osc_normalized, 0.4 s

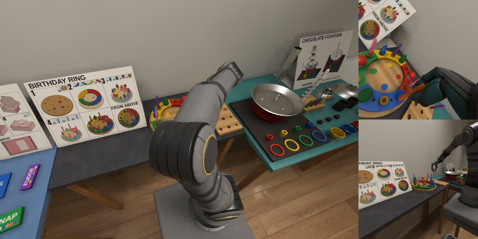R 427 -104 176, 1 0 -100, 99 13 1, 1, tips 12 31 104, 17 48 105, 3 41 103. Base. Camera 11 134 617, 60 -20 -78, -32 -95 0

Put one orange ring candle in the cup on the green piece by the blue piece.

[-0.148, 0.463, -0.039, 0.017, -0.038, 0.305, 1.00, 0.000, 0.000, 0.000, 0.000, 0.000, 0.000, 0.000, 0.000, 0.000, 0.000, 0.000, 0.000]
